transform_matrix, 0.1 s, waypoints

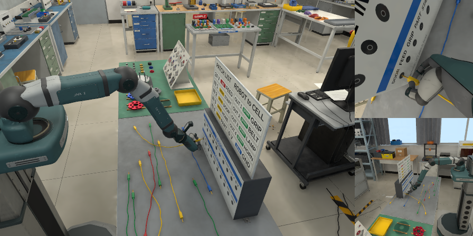R 749 156 56, 68 64 -36, 20 -63 -75, 2, tips 19 34 107, 19 57 108, 7 45 62. Base. Camera 354 -718 889, 24 78 -58, 96 -29 1
matrix: 0.708 0.204 0.677 0.749 -0.431 -0.635 0.642 0.156 0.560 -0.746 -0.361 0.056; gripper: 0.002; thumb: 0.019 0.034 0.107; index: 0.019 0.057 0.108; middle: 0.007 0.045 0.062
base: 0.000 0.000 0.000

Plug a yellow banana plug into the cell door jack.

matrix: 0.725 0.174 0.666 0.752 -0.432 -0.638 0.637 0.156 0.536 -0.750 -0.388 0.056; gripper: 0.001; thumb: 0.020 0.041 0.104; index: 0.020 0.051 0.104
